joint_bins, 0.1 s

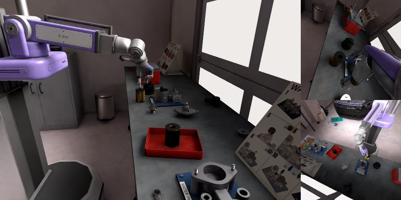R joints 7 81 45 37 -75 -85, 590 44 130, 0 -1 -100, 35 94 -1, 76, tips 15 2 122, 24 93 122, 7 93 123, -8 32 78, -18 32 70. Torso joints 714. Camera 596 -965 431, 3 93 -37, 100 -3 0

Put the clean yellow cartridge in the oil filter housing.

121 126 125 128 133 131 209 128 128 128 128 128 128 128 128 128 128 128 128 128 128 128 128
